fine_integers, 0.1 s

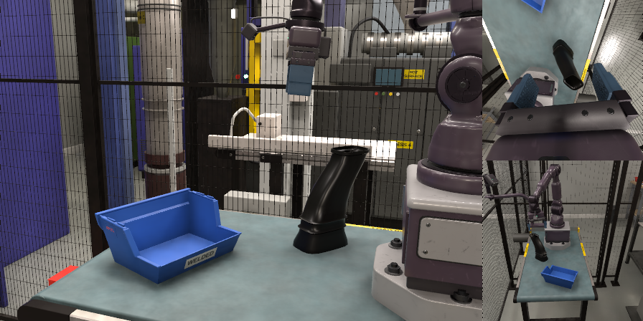R 275 -137 1133, 7 7 -100, 27 -96 -4, 94. Camera 93 693 1186, 32 -92 -22, -94 -33 0
27514,-13656,113288,-30542,-4209,-1234,9400

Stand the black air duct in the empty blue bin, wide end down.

27514,-13656,113288,-30542,-4209,-1234,9400
